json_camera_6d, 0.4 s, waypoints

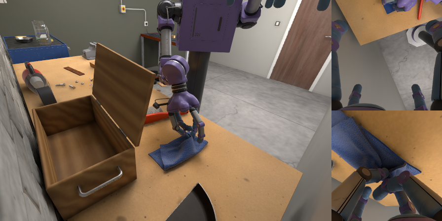R 92 102 669, 20 97 16, 85 -26 46, 3, tips 0 -7 177, -23 0 138, -1 16 181, -68 0 179. L 290 -293 439, -5 84 54, -92 -25 30, 195, tips 0 110 179, 110 0 179, 0 -110 179, -110 0 179. Camera 478, 5 -84 -54
{"right": {"position": [0.092, 0.102, 0.669], "rotation": [-0.490, -0.042, 0.870, 0.847, -0.257, 0.465], "gripper": 0.003, "thumb": [0.000, -0.007, 0.177], "index": [-0.023, 0.000, 0.138], "middle": [-0.001, 0.016, 0.181], "ring": [-0.068, 0.000, 0.179]}, "left": {"position": [0.290, -0.293, 0.439], "rotation": [-0.389, 0.485, -0.783, -0.920, -0.250, 0.302], "gripper": 0.195, "thumb": [0.000, 0.110, 0.179], "index": [0.110, 0.000, 0.179], "middle": [0.000, -0.110, 0.179], "ring": [-0.110, 0.000, 0.179]}}

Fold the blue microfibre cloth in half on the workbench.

{"right": {"position": [0.097, 0.105, 0.679], "rotation": [-0.496, -0.032, 0.868, 0.843, -0.260, 0.472], "gripper": 0.000, "thumb": [0.000, -0.003, 0.175], "index": [-0.023, 0.000, 0.137], "middle": [0.000, 0.003, 0.174], "ring": [-0.067, 0.000, 0.179]}, "left": {"position": [0.290, -0.293, 0.439], "rotation": [-0.389, 0.485, -0.783, -0.920, -0.250, 0.302], "gripper": 0.195, "thumb": [0.000, 0.110, 0.179], "index": [0.110, 0.000, 0.179], "middle": [0.000, -0.110, 0.179], "ring": [-0.110, 0.000, 0.179]}}
